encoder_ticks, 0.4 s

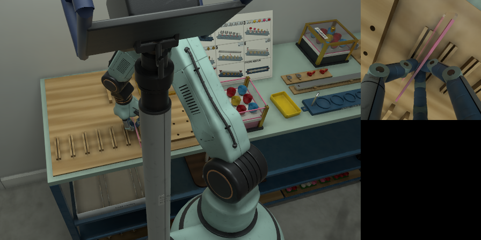R joints -25 35 109 -22 35 -46, 409 159 60, 0 -17 -99, 2 98 -17, 0, tips 0 -13 145, 6 1 147, -5 1 147. Torso joints 272. Base. Camera -389 317 1030, 60 -26 -75, -32 -94 7
1765,2441,3286,1801,2451,1526,0,0,-13,145,6,1,147,-5,1,147,272,0,0,2048

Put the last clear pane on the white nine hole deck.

1763,2430,3284,1807,2464,1520,1,0,-5,141,-8,-5,138,9,-6,138,272,0,0,2048
